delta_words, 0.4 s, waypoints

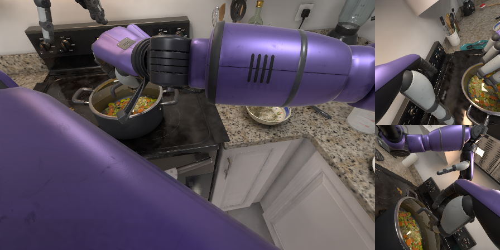R -220 351 546, -22 81 54, -71 -51 49, 48, tips 26 41 218, 41 116 219, 11 116 220, -17 69 113, -37 69 104. L -379 235 684, 0 100 0, -57 0 -82, 168, tips 26 19 216, 37 -182 218, 7 -183 219, -22 -184 213, -49 -181 180. Camera 547, -1 73 68, 100 1 0

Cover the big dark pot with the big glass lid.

R right 61 up 44 near 24 tipnear 1 cw 5 open 14t500495500i500512500m500512500r500501502l501500500 L right 0 tipaway 0t500500500i500500500m500500500
